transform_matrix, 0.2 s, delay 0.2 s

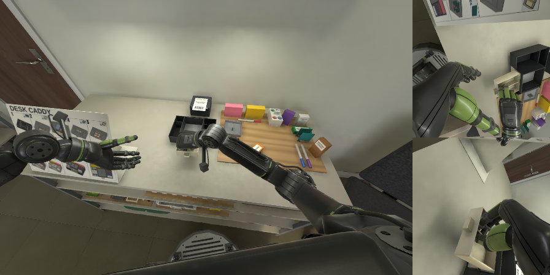R 494 19 76, 41 -4 -91, 25 96 7, 0, tips 14 40 125, 24 52 125, 6 54 125, -10 43 56, -22 42 51. L 427 192 206, 28 -93 -24, -11 -28 95, 96, tips 15 12 123, 21 -106 124, 4 -106 125, -13 -107 122, -28 -104 102. Base. Head -8 50. Camera 99 -9 616, 63 -9 -77, -14 -99 0
right matrix: -0.876 0.254 0.410 0.494 0.260 0.965 -0.043 0.019 -0.406 0.069 -0.911 0.076; gripper: 0.000; thumb: 0.014 0.040 0.125; index: 0.024 0.052 0.125; middle: 0.006 0.054 0.125; ring: -0.010 0.043 0.056; little: -0.022 0.042 0.051
left matrix: 0.953 -0.109 0.281 0.427 0.242 -0.278 -0.930 0.192 0.180 0.954 -0.238 0.206; gripper: 0.096; thumb: 0.015 0.012 0.123; index: 0.021 -0.106 0.124; middle: 0.004 -0.106 0.125; ring: -0.013 -0.107 0.122; little: -0.028 -0.104 0.102
base: 0.000 0.000 0.000
head: -0.139 0.874

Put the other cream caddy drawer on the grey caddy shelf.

right matrix: -0.873 0.254 0.416 0.497 0.259 0.965 -0.045 0.014 -0.413 0.069 -0.908 0.075; thumb: 0.017 0.062 0.116; index: 0.021 0.041 0.121; middle: 0.005 0.044 0.119
left matrix: 0.953 -0.109 0.281 0.427 0.242 -0.279 -0.929 0.192 0.180 0.954 -0.240 0.206
head: -0.138 0.872
